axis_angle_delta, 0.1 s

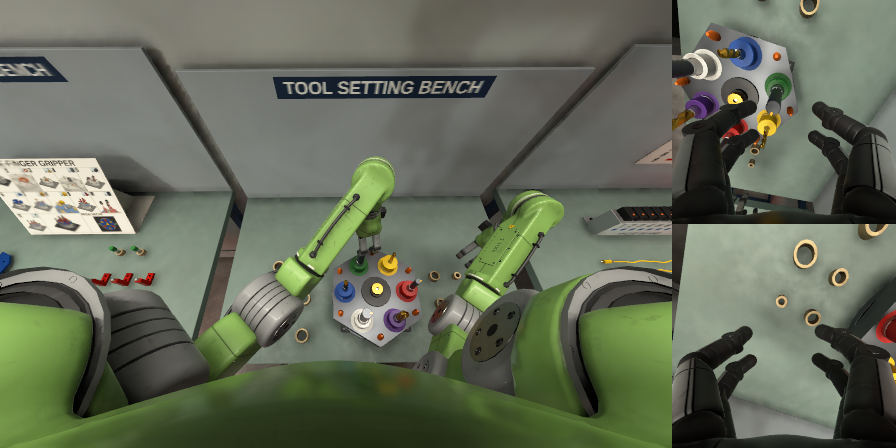R 373 -444 184, 0 0 -100, -50 87 0, 67, tips 18 -41 147, 18 41 147, -18 41 147, -18 -41 147. L 386 -76 271, -1 0 -100, 96 27 -1, 59, tips 19 38 147, 18 -37 147, -18 -38 147, -18 38 146. Base. Head 0 60. Camera 99 -2 857, 50 0 -87, 0 -100 0

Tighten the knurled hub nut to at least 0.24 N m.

right position: 0.0 0.0 0.0; gripper: 6.7; thumb: 0.0 0.0 0.0; index: 0.0 0.0 0.0; middle: 0.0 0.0 0.0; ring: 0.0 0.0 0.0
left position: 2.7 1.6 -0.3; rotation: 0.53 -0.85 0.07 0.5; gripper: 6.0; thumb: 0.0 0.0 0.0; index: 0.0 -0.1 0.0; middle: 0.0 0.0 0.0; ring: 0.0 0.1 0.0
base: 0.0 0.0 0.0
